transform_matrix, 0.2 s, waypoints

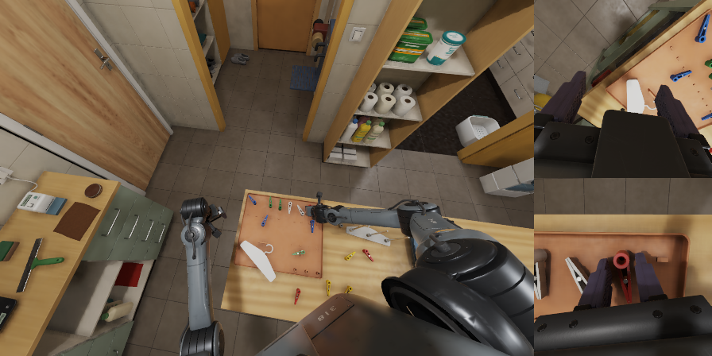R 310 -382 26, 34 -18 -92, -47 -88 0, 33. L 453 96 266, 0 0 -100, 0 -100 0, 94. Base. Camera 211 -30 1041, 35 -21 -91, -51 -86 0
right matrix: 0.815 -0.469 0.339 0.310 -0.434 -0.883 -0.180 -0.382 0.384 0.000 -0.923 0.026; gripper: 0.033
left matrix: 1.000 0.000 0.000 0.453 0.000 -1.000 0.000 0.096 0.000 0.000 -1.000 0.266; gripper: 0.094
base: 0.000 0.000 0.000

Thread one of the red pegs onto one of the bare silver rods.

right matrix: 0.815 -0.469 0.339 0.310 -0.434 -0.883 -0.180 -0.382 0.383 0.000 -0.924 0.026; gripper: 0.010
left matrix: 1.000 -0.001 0.000 0.453 -0.001 -1.000 0.000 0.096 0.000 0.000 -1.000 0.267
